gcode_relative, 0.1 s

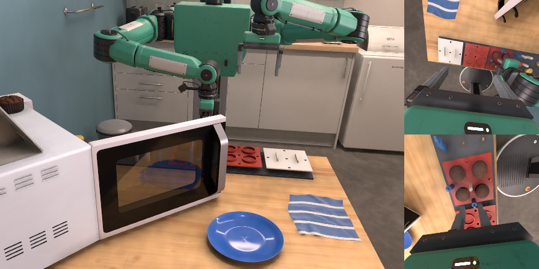R 522 22 131, -2 0 -100, -100 -1 2, 30. L 548 184 359, 0 0 -100, 0 -100 0, 110. Base. Camera 1708 94 634, -91 -7 -41, -9 100 4

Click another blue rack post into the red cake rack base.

T1 G91 G1 X6.7 Y-18.5 Z3.2
